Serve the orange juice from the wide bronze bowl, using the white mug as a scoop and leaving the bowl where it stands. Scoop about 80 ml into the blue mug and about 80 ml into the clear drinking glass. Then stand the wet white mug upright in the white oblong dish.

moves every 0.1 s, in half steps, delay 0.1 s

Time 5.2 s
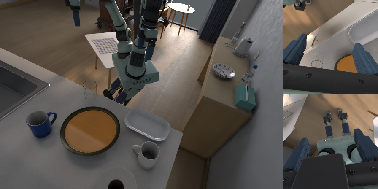C544 R421611499500600500465500594094e454584558 L520605426500600500535500406094e521575495

hold
L500502492500502498500
L500506480498504496500
L499514454496508490500
L501522426494512482500
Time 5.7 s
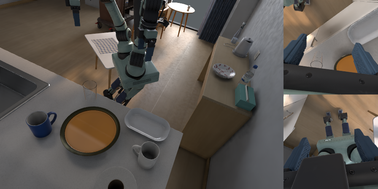C544 R421611499500600500465500594094e454584558 L520605424502600499533499406094e521575494

L501532402492518474500
L501538388492524470500
L503542384492526466500
L503544384492526464500
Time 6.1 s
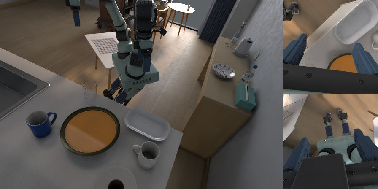C544 R421611499500600500465500594094e454584558 L520611407516598494521491403094e520575483

L503546388494526462500
L503546392494526462500
L503548396496526462500
L503548398496526462500
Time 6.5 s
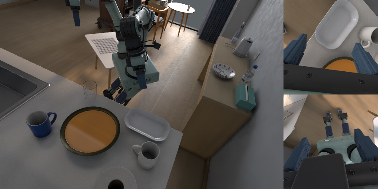C544 R421611499500600500465500594094e454584558 L520619387537592487503484401094e517579468

L503550400498524460500
L503552400500524460500
L503556402500522460500
L501560404502522460500
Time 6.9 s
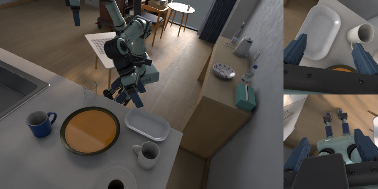C544 R421611499500600500465500594094e454584558 L521628369555581479484486402094e513585454

L501564404502520460500
L501568404504520458500
L501568412504518462500
L501564426504514468500
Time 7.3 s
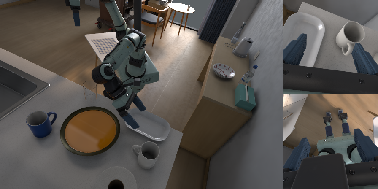C544 R421611499500600500465500594094e454584558 L521641350572564472468494405094e506600437

L501552446502510476500
L502538464502506484500
L500520480502504490500
L500508490
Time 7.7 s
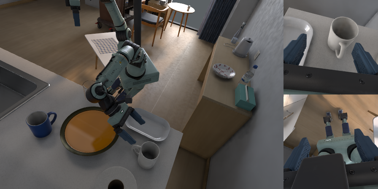C544 R421611499500600500465500594094e454584558 L521648343577556470464500407094e503607431

hold
hold
L500502500500500502482
L496506496500500506500
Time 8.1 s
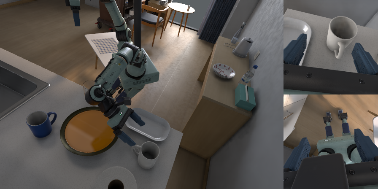C544 R421611499500600500465500594094e454584558 L521649342578555470463501407094e502609430

L492514490504498512483
L486534478508498520500
L482552466510496526491
L488560464508496524500
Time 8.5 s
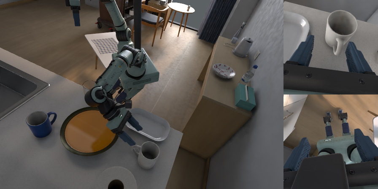C544 R421611499500600500465500594094e454584558 L519652340573562472464500407057e502612428

L498556470506498518491
L508546480
L510534486502500504491
L510524492500500502500
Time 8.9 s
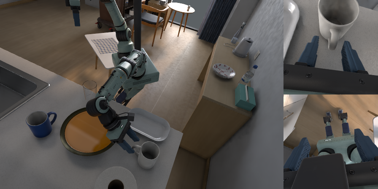C544 R421611499500600500465500594094e454584558 L519663335567570476466500406039e501626421

L508514494
L504506498
hold
L500500500
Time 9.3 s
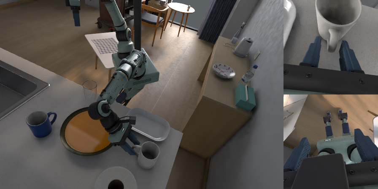C544 R421611499500600500465500594094e454584558 L520665334566571476466500406039e502626420

L500500498500500500461
hold
hold
hold
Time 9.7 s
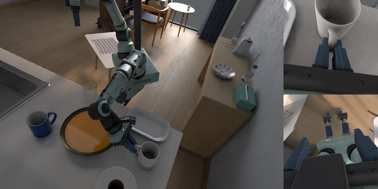C544 R421611499500600500465500594094e454584558 L520665334566571476466500406014e502627420

L500498500
L498490502
L498480506
L492460520498502502500
L486444534496502504500e520418536
L481436548494506510500
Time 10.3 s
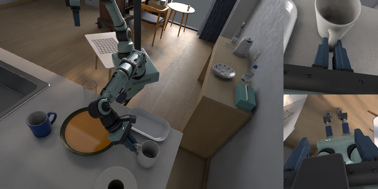C544 R421611499500600500465500594094e454584558 L520662335566572476466500406014e502624421

L481442552492508514500
L485456544492506514500
L488472532494504510500
L492486516498502506500
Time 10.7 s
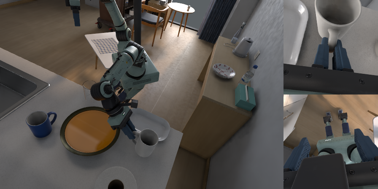C544 R421611499500600500465500594094e454584558 L516652343559575470462493408014e507606431

hold
L500496502
hold
L500496500498500498500
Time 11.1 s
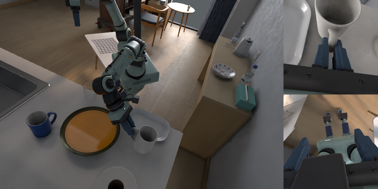C544 R421611499500600500465500594094e454584558 L515651345556577469461491408014e509602434

L500498500
hold
hold
L500488502498502502500
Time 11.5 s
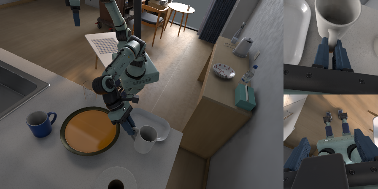C544 R421611499500600500465500594094e454584558 L515650345556577469461491408014e509602434

L496474504496504508500
L486452510490510520500
L470436518486514532500
L452428527485520544500
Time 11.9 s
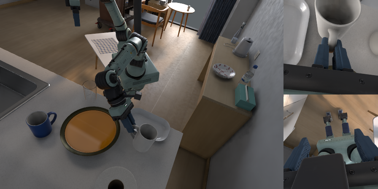C544 R421611499500600500465500594094e454584558 L514646346548580464459485410014e510599437

L434430533485524554500
L424440537485526558500
L420452539487526560500
L418466539489526562500
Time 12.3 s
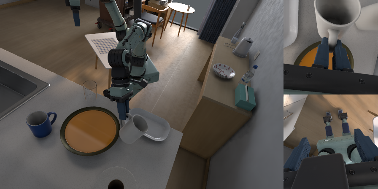C544 R421611499500600500465500594094e454584558 L503634352514587452455462419014e514587450

L420474537491524562500
L422484535493524562500
L426494533497524562500
L430508529499526564500
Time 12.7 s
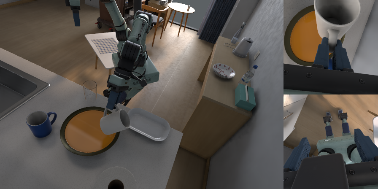C544 R421611499500600500465500594094e454584558 L488630359473582449462442428014e515581462

L438518525501526562500
L452530517503522556500
L468538512505518546500
L482536506504514534500
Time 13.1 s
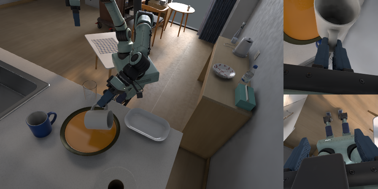C544 R421611499500600500465500594094e454584558 L478634363438566457475432432014e516581463

L494528504502510522500
L498516502
hold
L498500500500500502500
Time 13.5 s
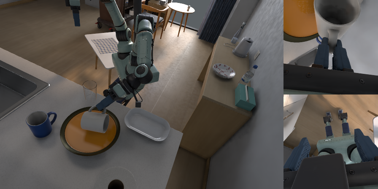C544 R421611499500600500465500594094e454584558 L477639363428558462480430432014e517583458

L500498500
L500498500
L500502500498500502500
L500514500
L500530500
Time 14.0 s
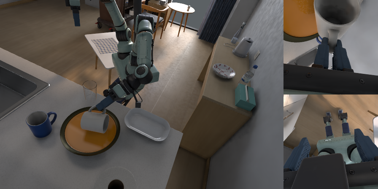C544 R421611499500600500465500594094e454584558 L477639363428558462480430431014e517583458

L500542502
L500544502
L500540500
L498534500500500498500
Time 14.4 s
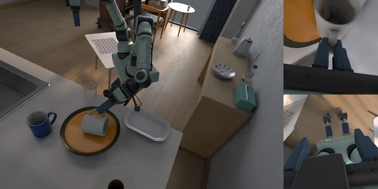C544 R421611499500600500465500594094e454584558 L477646363428557461481430432014e517584456

L498526502500500496500
L496518502500500494500
L494510502498500492500
L492504500498500490500
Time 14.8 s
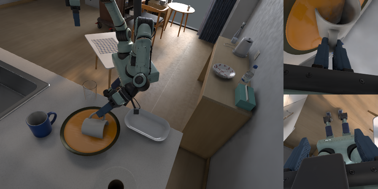C544 R421611499500600500465500594094e454584558 L476651364429559461479430432014e517585454

L490500502496500486500
L486496502496500484500
L486490504496500482500
L488484502496500484500
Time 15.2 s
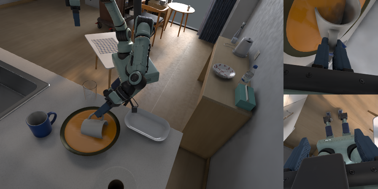C544 R421611499500600500465500594094e454584558 L475652364434564460473431433014e516584456

L490476502496500488500
L492474500498500492500
L496470500
L500472500
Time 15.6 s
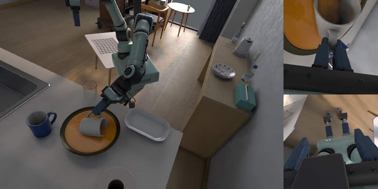C544 R421611499500600500465500594094e454584558 L473649364440569459467433434014e516583458

L500476500
L500480500
L500484500
L500486502
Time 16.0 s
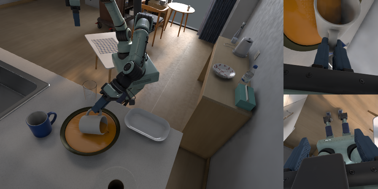C544 R421611499500600500465500594094e454584558 L473645364441569460467433433014e516582459

L500488500
L500490500498500500500
L500488500496500492500
L500484500494500482500
